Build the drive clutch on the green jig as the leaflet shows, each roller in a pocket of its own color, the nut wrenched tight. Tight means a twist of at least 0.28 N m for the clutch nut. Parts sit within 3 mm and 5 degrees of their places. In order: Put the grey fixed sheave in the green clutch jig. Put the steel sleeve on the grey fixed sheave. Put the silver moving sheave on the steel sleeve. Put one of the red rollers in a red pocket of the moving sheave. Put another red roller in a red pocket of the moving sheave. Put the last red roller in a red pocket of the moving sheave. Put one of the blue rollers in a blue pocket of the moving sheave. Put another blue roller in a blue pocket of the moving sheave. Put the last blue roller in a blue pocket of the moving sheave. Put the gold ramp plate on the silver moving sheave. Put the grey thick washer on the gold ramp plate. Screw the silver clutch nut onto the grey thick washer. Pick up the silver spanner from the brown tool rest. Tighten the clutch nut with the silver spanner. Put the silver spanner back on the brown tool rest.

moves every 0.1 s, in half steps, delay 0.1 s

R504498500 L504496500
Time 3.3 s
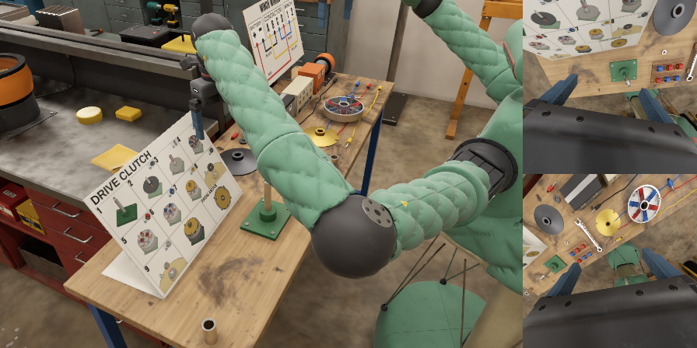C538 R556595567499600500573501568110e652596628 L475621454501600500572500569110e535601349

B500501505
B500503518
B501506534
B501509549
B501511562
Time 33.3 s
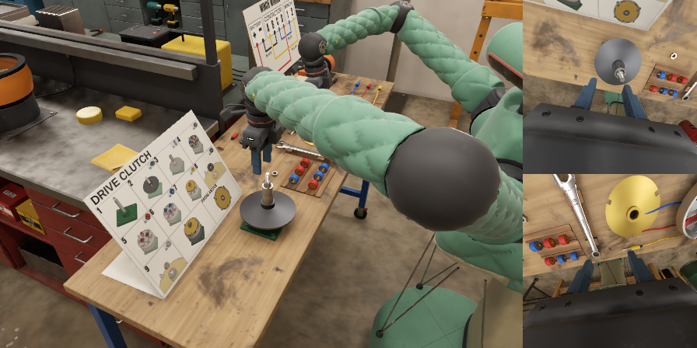C538 R551664551518598490544501590062e632612640 L498647449500600501542499591046e554569339

R550522590505500509500e589532541 L455506401
R552522591505500507500e592534535 L455506401e506558445
R553518594505500507500e594534532 L455504401e507558448
R550518595505500509500e593536527 L455504401e506558454
R550516595505500509500e595534524 L455504401
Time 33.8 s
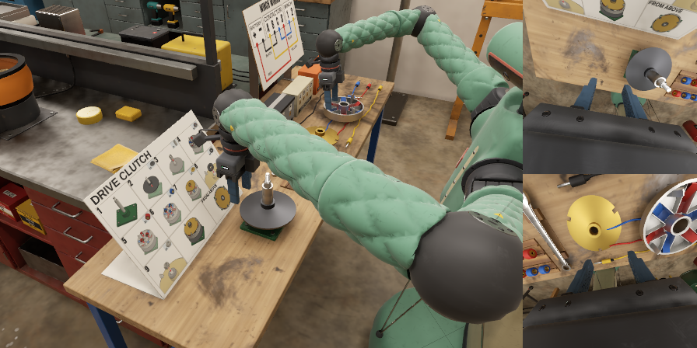C538 R563669575511599493544501590062e657620650 L486649423501600501542499591046e558584321

R552520596505500509500e596536517 L453506400
R553520594505500509500e596538513 L451506399
R551520589505500509500e591540510 L451506399
R550520586505500507500e586536506 L452506397
R545520577505500507500e575530501 L454508398
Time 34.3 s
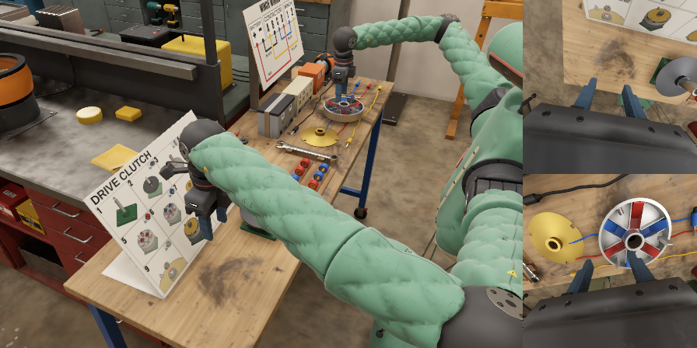C538 R576675599503600497544502590062e685630655 L473650397501600501542499591046e562600308

R536514559504500506500 L454510398
R523506540503500504500 L453506400
R511502519 L455506403
L460506412
L468504429
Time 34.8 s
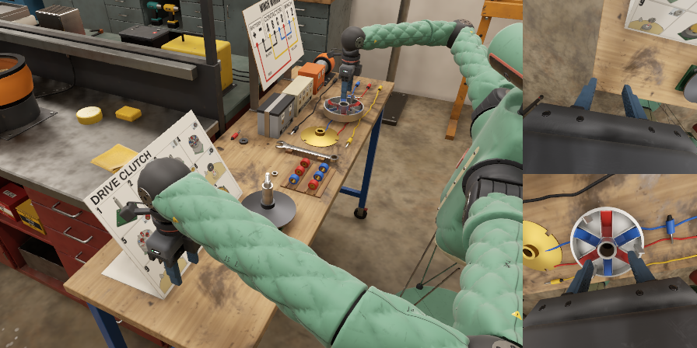C538 R582678610499600499544501590062e699635655 L461653372501600501542499591046e564613301

L480500453
L494496480
hold
hold
hold
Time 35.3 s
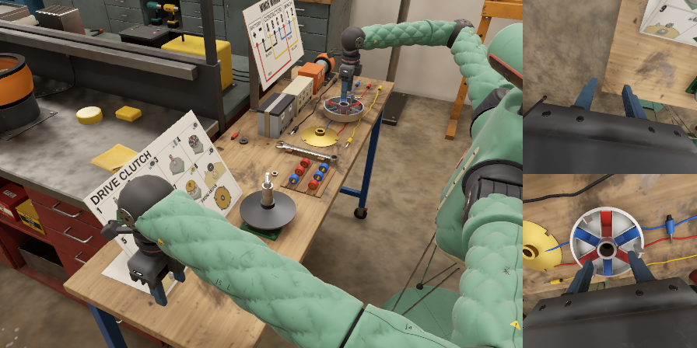C538 R582678610499600499544501590062e699635655 L457654364501600500542499591046e565617300

hold
hold
R501498498 L504496497
hold
hold
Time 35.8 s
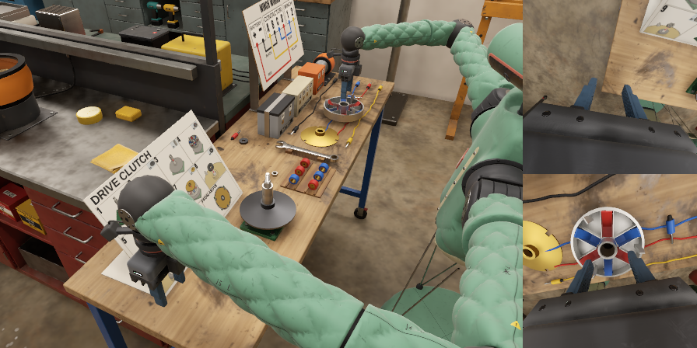C538 R581678610499600499544501590062e699635655 L457654363501600500542499591046e565617300

hold
R502516501
R500534500
R499546497
R497546496
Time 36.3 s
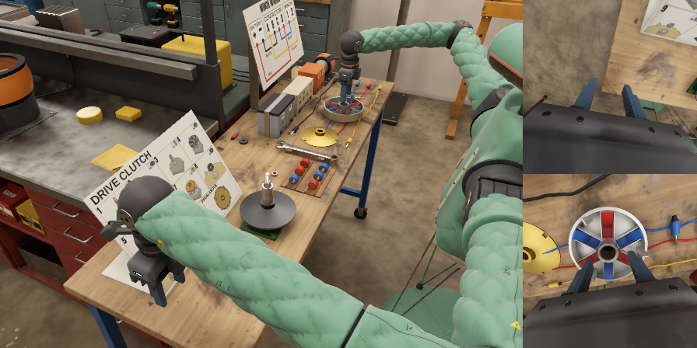C538 R581683610500600499544501590062e699636655 L457654363501600500542499591046e565617300

R498540499
R502528501
R504516502
hold
R502498501
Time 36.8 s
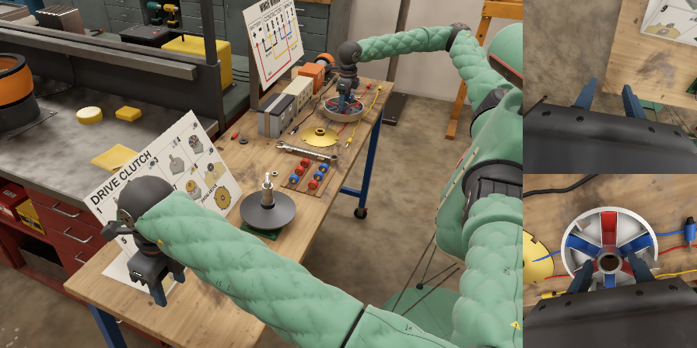C538 R581691609500600499544501590062e698639656 L457654363501600500542499591046e565617300

R502498501500500500460
R502498501500500500460
R502498501499500502460
R502498501499500502460
hold
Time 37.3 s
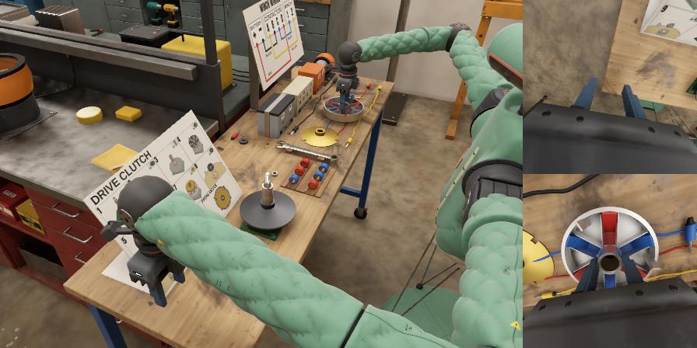C538 R580691609499600499544501590041e698639656 L457654363501600500542499591046e565617300

R502498501500500500500
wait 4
R503474499500498500500e491486500
R501448494500496500500e487478500
R488428470501492503500e465468499
R474424443501488503500
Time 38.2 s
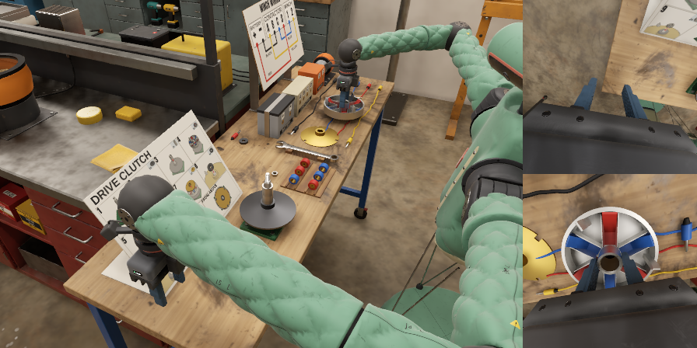C538 R580687609500600499542501591041e698637655 L457654364501600500542500591046e565617299

R460436421500486500500
R454452411500486500500
R452466406500486500500e394462494
R455466405500486500500e395460487
R454466402499486502500e391458483
